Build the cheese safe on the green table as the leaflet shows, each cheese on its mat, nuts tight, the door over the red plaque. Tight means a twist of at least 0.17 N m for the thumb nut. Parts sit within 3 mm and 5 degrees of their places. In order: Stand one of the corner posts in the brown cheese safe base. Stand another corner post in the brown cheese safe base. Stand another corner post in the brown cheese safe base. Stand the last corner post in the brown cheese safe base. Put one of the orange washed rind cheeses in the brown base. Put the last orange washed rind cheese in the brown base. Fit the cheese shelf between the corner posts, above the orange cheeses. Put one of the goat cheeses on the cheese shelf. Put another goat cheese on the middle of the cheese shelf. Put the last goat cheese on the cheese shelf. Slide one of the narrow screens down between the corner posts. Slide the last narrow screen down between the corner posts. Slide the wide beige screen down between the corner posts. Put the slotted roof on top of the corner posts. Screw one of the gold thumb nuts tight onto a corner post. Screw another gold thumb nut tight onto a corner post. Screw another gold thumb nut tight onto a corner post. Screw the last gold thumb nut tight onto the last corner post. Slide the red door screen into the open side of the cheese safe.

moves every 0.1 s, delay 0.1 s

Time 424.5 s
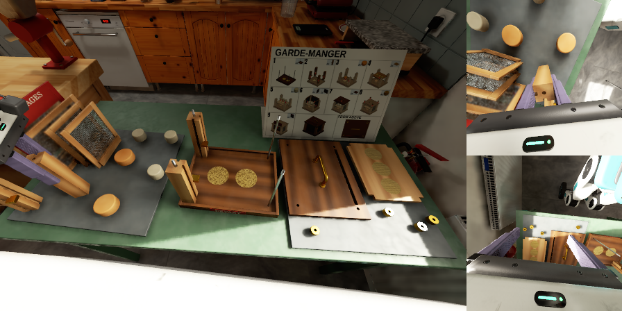C553 R606553268500600499401500511128e633513203 L386598310500600499533499406036e363538239 E506553

hold
hold
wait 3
L500496500
L500492500
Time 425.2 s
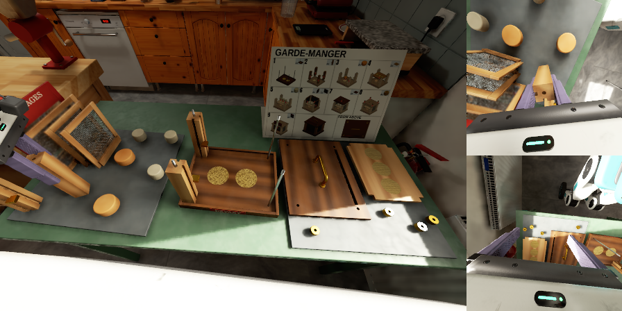C553 R606553268500600499401500511128e633513203 L386598310500600499533499406036e363538239 E506553

L500485500
L501479500
L503472500
L505467500
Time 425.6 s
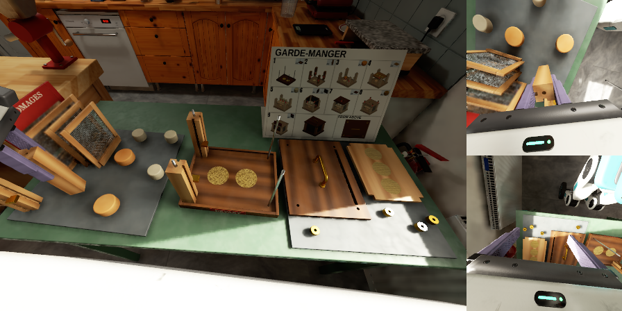C553 R606553268500600499401500511128e633513203 L387591310500600499533499406036e363537240 E506553

L510463501500501500500
L516462500500502500500
L523465499500503500500
L529470499500503500500
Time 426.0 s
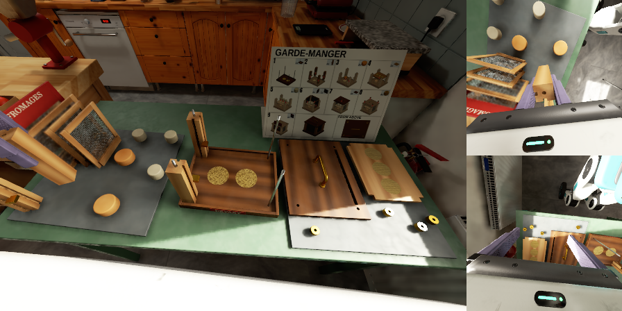C553 R606553268500600499401500511128e633513203 L392574310500600500532500405036e363533246 E506553

L533474498500504500500e505480517
L536476498500505500500e506478518
L537477499500504499500e507477519
L537477500499504499500
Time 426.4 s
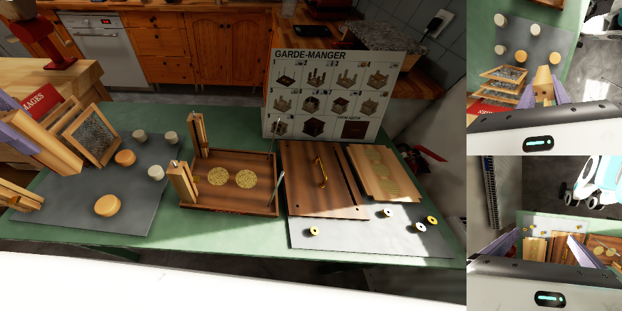C553 R606553268500600499401500511128e633514203 L407564309499600500525500403036e366524254 E506553

L538477500499504500500
L538478498500504500500
L537479497500505499500
L537480497500505499500e516475516
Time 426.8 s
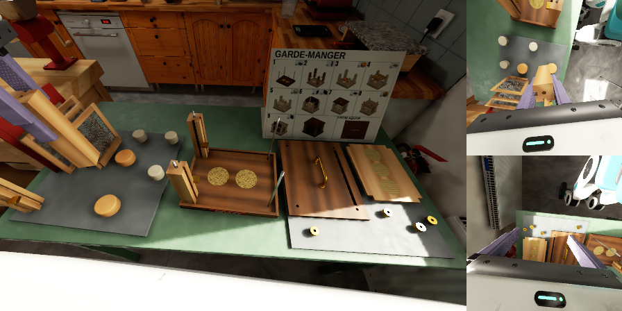C553 R606554268500600499401500511128e633514203 L424554308499600499519500402036e372514264 E506553

L539482498500504499500e519473517
L541484498500504500500e521474518
L543486498500505500500e523475519
L543488498500505499500e525477519
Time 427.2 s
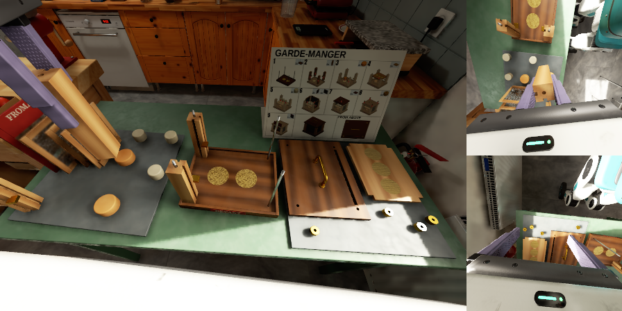C553 R606553268500600499401500511128e633513203 L441546307499600499513499401036e381501272 E506553

L543490498500504499500e526480518
L542493498500504499500e527481517
L543496497500505499500e529482516
L544497495501505499500
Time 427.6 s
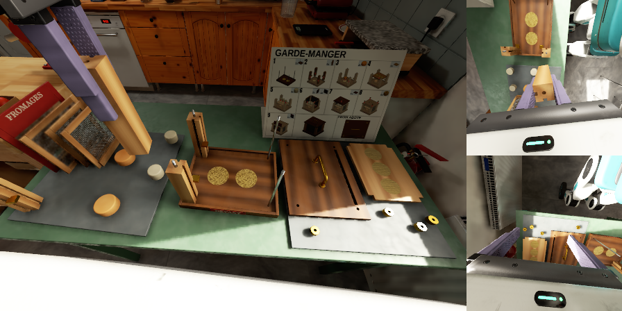C553 R606553268500600499401500511128e633514203 L460542305499600499506499400036e394492280 E506553

L544498494501504500500
L544499494500504500500
L544499495500505499500
L543500495500505499500e535489510
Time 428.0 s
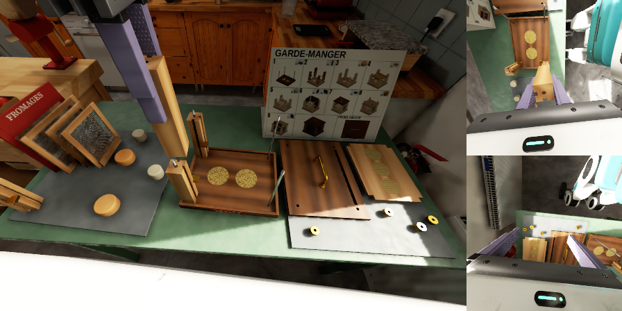C553 R606553268500600499401500511128e633513203 L479542303499600500499500400036e410487287 E506553

L541500494500504499500e536489508
L540501494500503499500e535492507
L538502495500503499500
L536503496500503500500
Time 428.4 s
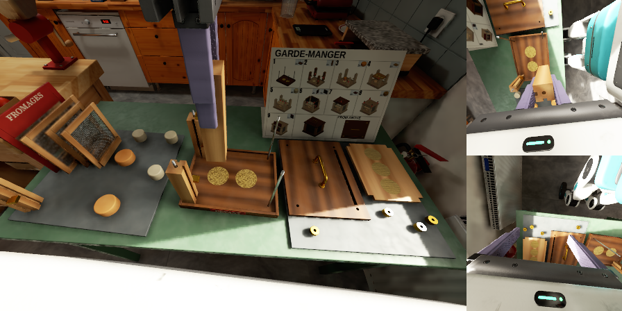C553 R606553268500600499401500511128e633514203 L497542300499600499493499400036e426483290 E506553

L532503497
L530503497501501499500
L527503497501501499500
L524504497
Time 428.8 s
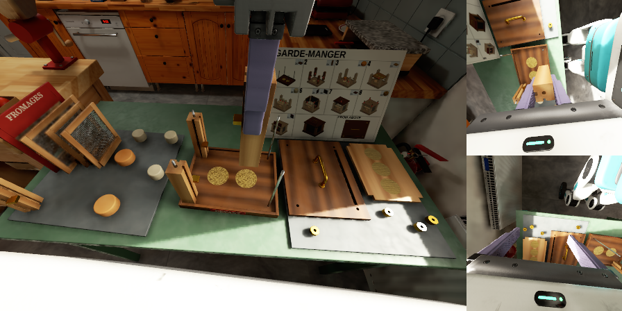C553 R606553268500600499401500511128e633514203 L512544298499600500490500400036e438483291 E506553

L522505497
L520505497500501499500e519500499
L519505497e517500498
L517505498e516501499
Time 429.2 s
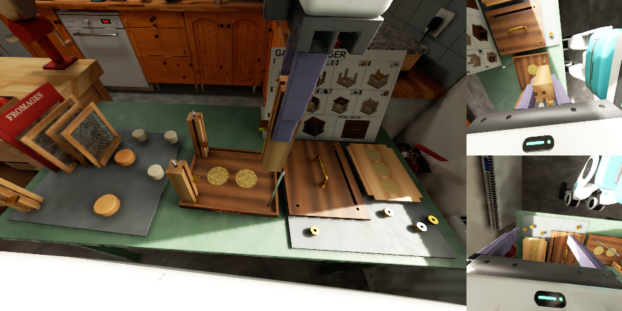C553 R606553268500600499401500511128e633514203 L521546297499600500489500401036e447483291 E506553

L513505498500500500500
L508503499
L503501500
L501500500
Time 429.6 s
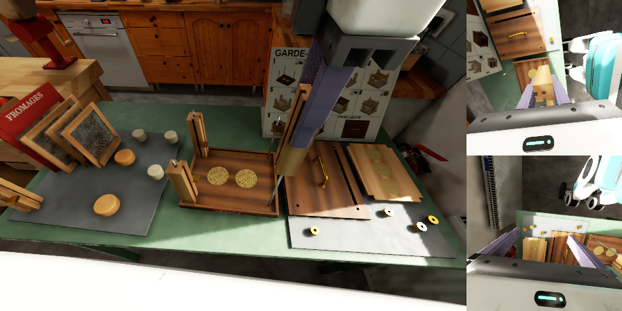C553 R606553268500600499401500511128e633513203 L526548296499600500489500401036e451483291 E506553

hold
hold
L500501499
L500502499
L499503499
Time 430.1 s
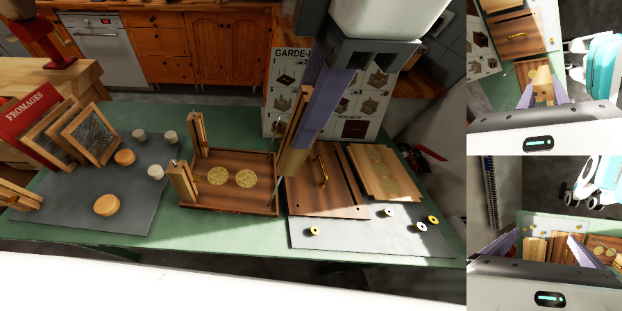C553 R606553268500600499401500511128e633514203 L526548296499600500489500401036e451484291 E506553

L499503499
hold
hold
hold
L500501499
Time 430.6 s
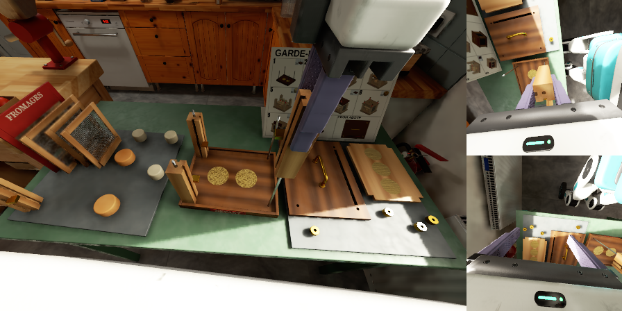C553 R606553268500600499401500511128e633514203 L526549296499600500489500401036e451484291 E506553

L500502499
L500503500
L500503500
L500503500
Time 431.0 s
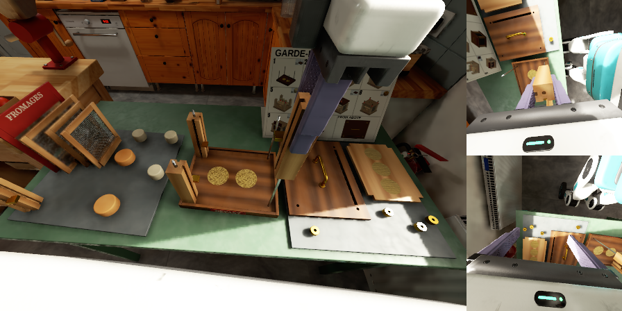C553 R606553268500600499401500511128e633514203 L526551296499600500489500401036e451484291 E506553

L500502500
L500502500
L500502500
hold
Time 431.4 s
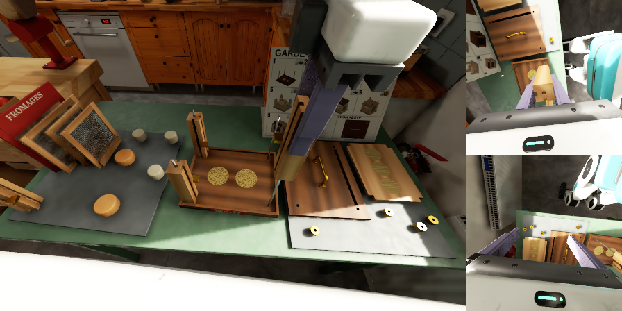C553 R606553268500600499401500511128e633514203 L526552296499600500489500401036e451484292 E506553

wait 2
L500501500
L499503500
L499506500
L500508500
